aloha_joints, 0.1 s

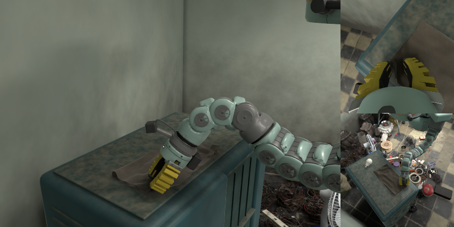R joints 45 17 13 20 39 -33 157, 602 -388 33, 54 -20 -82, -33 -94 0, 28. Torso joints 605. Camera 867 180 427, -44 -83 -34, -88 47 0
[0.780, 0.290, 0.223, 0.351, 0.680, -0.578, 2.738, 0.32, 0.605]

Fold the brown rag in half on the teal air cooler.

[0.823, 0.283, 0.220, 0.377, 0.708, -0.585, 2.801, 0.30, 0.605]
